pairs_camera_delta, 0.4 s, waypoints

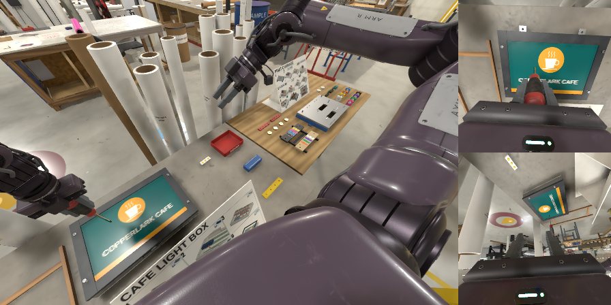R -31 -169 487, -67 62 40, 32 73 -60, 47. L -444 169 463, 0 63 77, 77 -49 41, 29. Base. Head -32 50. Camera 1578, 0 -64 -77

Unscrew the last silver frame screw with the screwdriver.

R: position x=+0 y=+0 z=+0 | L: position x=-78 y=+20 z=-10 rotation rx=-0.2 ry=+26.4 rz=+32.7 grip=-29 | base forward=+0 left=+0 turn_left=+0.0
